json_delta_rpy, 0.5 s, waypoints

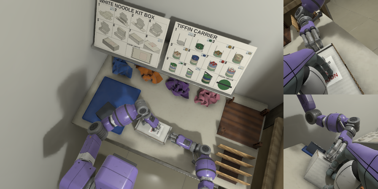R 516 -133 838, 5 67 -74, 5 74 67, 20, tips 15 29 124, 21 64 125, 4 64 125, -12 64 122. L 522 32 880, -10 16 -98, 2 99 16, 58, tips 15 -9 124, 21 -84 126, 3 -80 125, -12 -84 121. Base. Camera 157 -100 2332, 35 17 -92, 43 -90 -1

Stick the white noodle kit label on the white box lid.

{"right": {"position": {"x": 0.7, "y": 0.1, "z": -0.6}, "rotation": {"roll": 0.4, "pitch": -0.5, "yaw": -0.3}, "grip": 0.22, "thumb": {"thumb_x": 0.0, "thumb_y": 0.1, "thumb_z": 0.0}, "middle": {"middle_x": 0.0, "middle_y": 2.5, "middle_z": 1.0}, "ring": {"ring_x": 0.0, "ring_y": -0.7, "ring_z": 0.0}}, "left": {"position": {"x": -1.4, "y": -41.3, "z": -4.5}, "rotation": {"roll": 1.0, "pitch": -0.5, "yaw": -0.1}, "grip": 0.68, "thumb": {"thumb_x": 0.1, "thumb_y": 0.7, "thumb_z": -0.3}, "index": {"index_x": 0.8, "index_y": 0.2, "index_z": 0.1}, "middle": {"middle_x": -0.1, "middle_y": -15.6, "middle_z": 2.0}, "ring": {"ring_x": -0.1, "ring_y": -1.4, "ring_z": 0.1}}, "base": {"forward": -0.1, "left": -0.1, "turn_left": 0.0}}
